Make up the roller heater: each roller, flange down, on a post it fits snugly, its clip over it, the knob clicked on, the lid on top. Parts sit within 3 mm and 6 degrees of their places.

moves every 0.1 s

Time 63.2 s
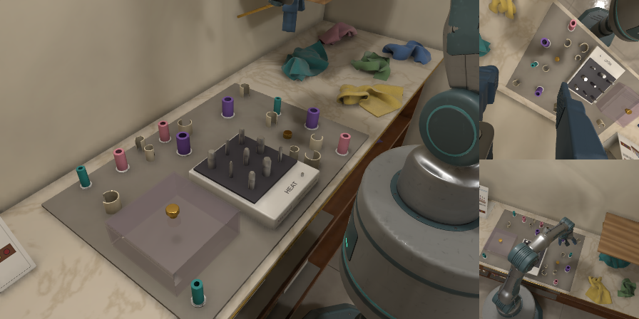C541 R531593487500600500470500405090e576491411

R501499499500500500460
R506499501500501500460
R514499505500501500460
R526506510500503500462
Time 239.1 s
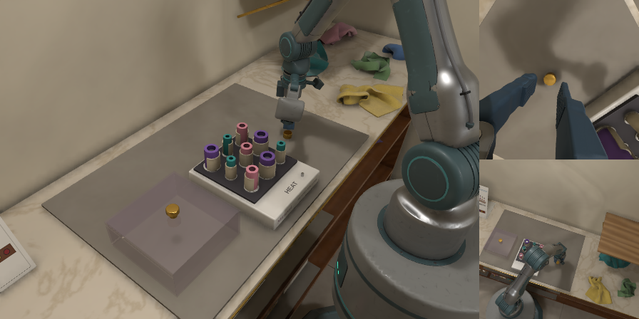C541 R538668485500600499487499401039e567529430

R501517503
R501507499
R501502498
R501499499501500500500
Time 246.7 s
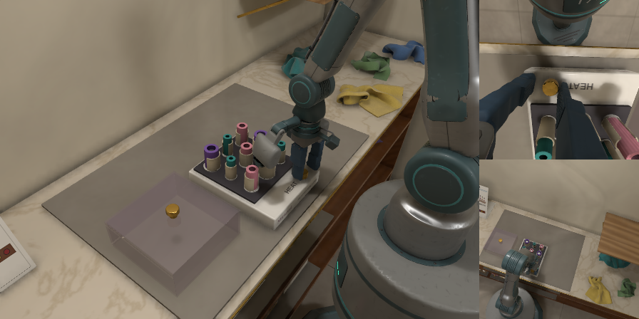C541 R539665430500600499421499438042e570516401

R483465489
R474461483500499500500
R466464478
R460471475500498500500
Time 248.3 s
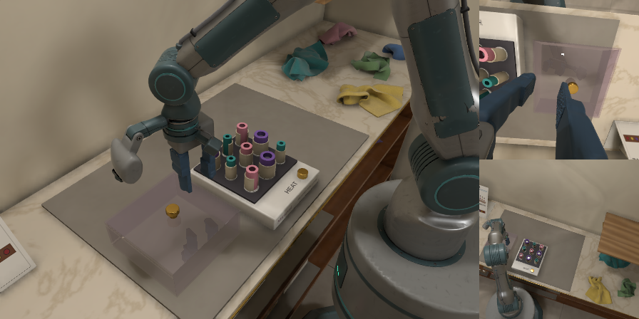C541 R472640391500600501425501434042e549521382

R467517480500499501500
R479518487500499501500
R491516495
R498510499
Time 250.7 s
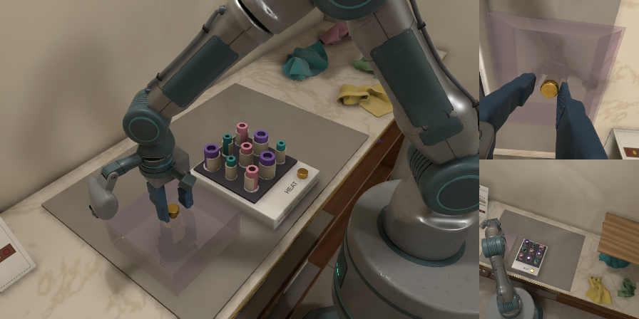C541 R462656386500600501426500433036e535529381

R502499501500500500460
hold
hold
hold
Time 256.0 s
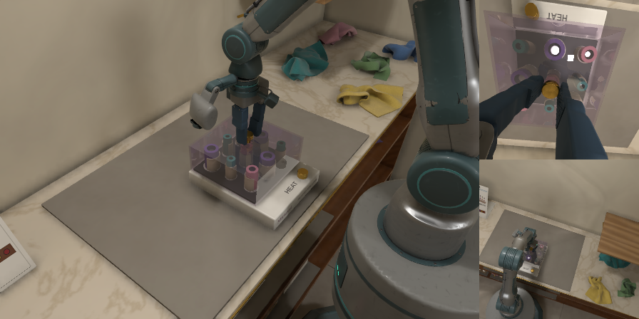C541 R503645439500600500426500432028e563517399

hold
R501500499
hold
hold
R501498499
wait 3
R501499499500500500517
R500500499
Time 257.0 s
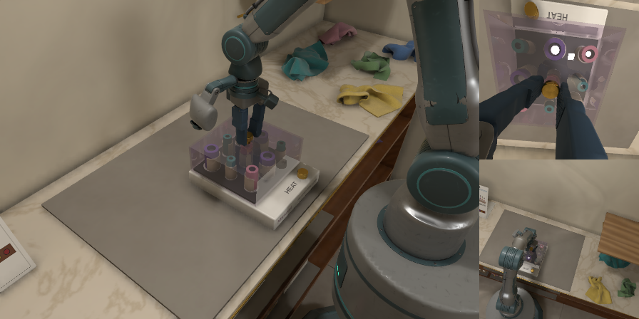C541 R503646439500600500426500432028e562517399

R500501498
R500500499501499500500
R501496499
R500486498
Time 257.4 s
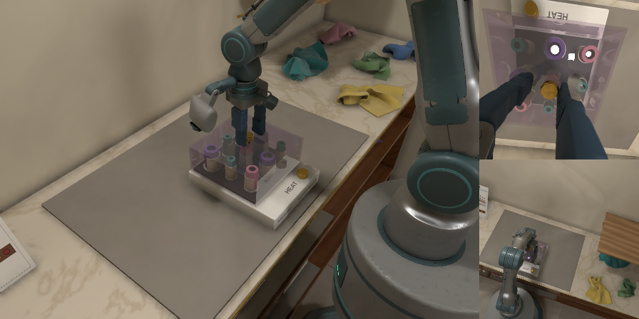C541 R502646439500600500427500432045e562517399

R500474498
R500460499
R501452499
R501451499
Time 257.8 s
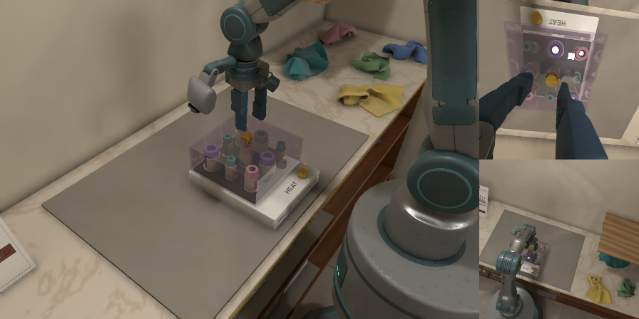C541 R502632438500600501427500432045e569514394

R501459499
R501471499
R501483499
hold
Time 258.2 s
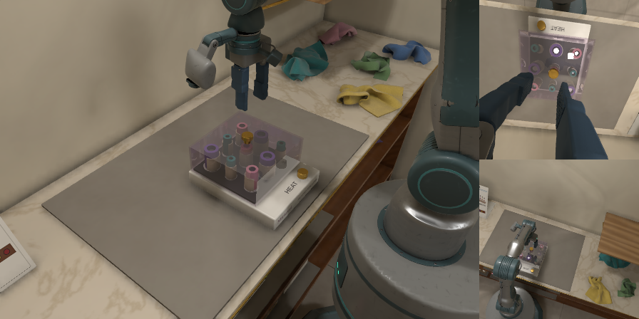C541 R502619438500600501427500432045e574512391

R500497500
hold
hold
hold
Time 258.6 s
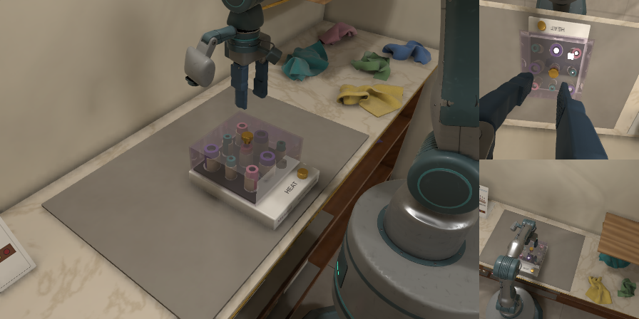C541 R502619438500600500427500432045e574513391

hold
R501499499
hold
hold
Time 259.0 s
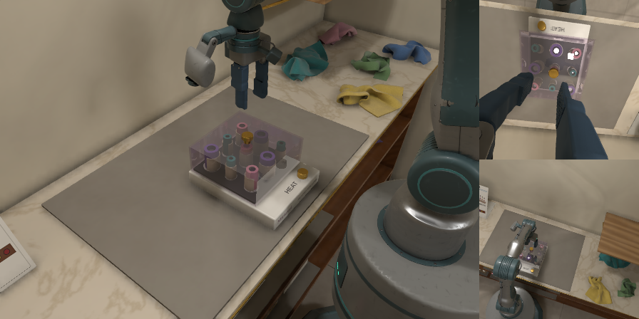C541 R502619438500600500427500432045e574513391

hold
hold
hold
hold
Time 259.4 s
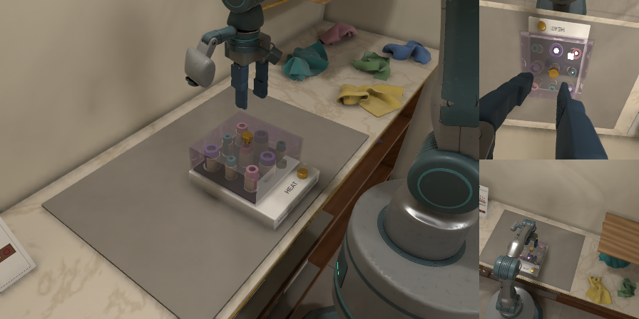C541 R502619438500600500427500432045e574513391

done
